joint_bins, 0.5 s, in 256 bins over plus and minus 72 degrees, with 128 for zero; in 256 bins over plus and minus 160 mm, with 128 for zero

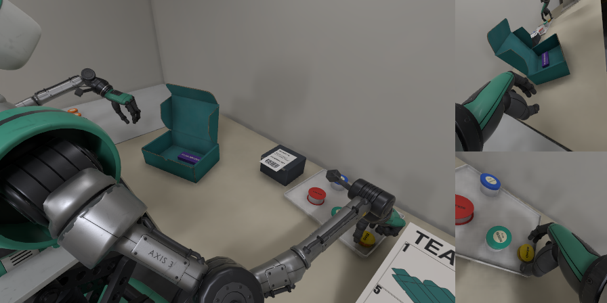R joints 17 54 18 71 43 -63 5, 487 -664 37, 0 0 -100, 86 -51 0, 59, tips 15 10 124, 24 84 125, 7 84 125, -10 40 66, -21 40 59. L joints 43 58 -27 93 104 -72 -56, 521 258 123, 7 -20 -98, -34 92 -21, 23, tips 15 -28 125, 23 -65 126, 6 -66 126, -10 -40 66, -22 -39 60. Torso joints 221. Base. Camera -36 -558 576, 70 43 -57, 51 -86 -2

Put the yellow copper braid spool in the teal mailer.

128 127 127 126 128 131 127 69 128 138 128 128 117 128 128 117 128 128 128 128 128 128 128 128 128 128 128 128 128 128 61 128 128 128 128 128 128 128 128 128 128 128 128 128 128 128 128 128 128 128
